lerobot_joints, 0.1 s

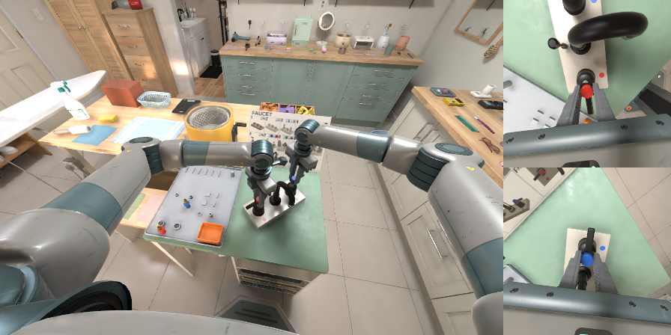R joints 77 21 -95 81 -101 78 109, 663 -87 138, 0 0 -100, -73 -68 0, 25. L joints 67 24 -86 106 -113 90 35, 528 53 138, 1 0 -100, -73 -68 -1, 25. Torso joints 854. Base. Head 10 48. Camera 135 14 777, 66 12 -75, 17 -98 0
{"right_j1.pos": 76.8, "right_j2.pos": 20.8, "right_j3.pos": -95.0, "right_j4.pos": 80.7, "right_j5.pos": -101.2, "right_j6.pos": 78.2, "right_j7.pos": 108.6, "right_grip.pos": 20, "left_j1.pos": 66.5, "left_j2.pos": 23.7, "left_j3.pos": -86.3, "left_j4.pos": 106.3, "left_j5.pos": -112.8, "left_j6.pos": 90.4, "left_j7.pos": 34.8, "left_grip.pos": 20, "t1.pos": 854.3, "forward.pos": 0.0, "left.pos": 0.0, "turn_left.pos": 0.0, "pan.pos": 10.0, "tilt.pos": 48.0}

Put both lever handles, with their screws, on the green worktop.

{"right_j1.pos": 76.5, "right_j2.pos": 20.9, "right_j3.pos": -94.7, "right_j4.pos": 76.4, "right_j5.pos": -100.3, "right_j6.pos": 77.7, "right_j7.pos": 104.2, "right_grip.pos": 12, "left_j1.pos": 64.9, "left_j2.pos": 24.5, "left_j3.pos": -87.2, "left_j4.pos": 112.2, "left_j5.pos": -114.3, "left_j6.pos": 91.6, "left_j7.pos": 39.8, "left_grip.pos": 0, "t1.pos": 853.7, "forward.pos": -0.3, "left.pos": 0.0, "turn_left.pos": 0.0, "pan.pos": 10.0, "tilt.pos": 48.0}
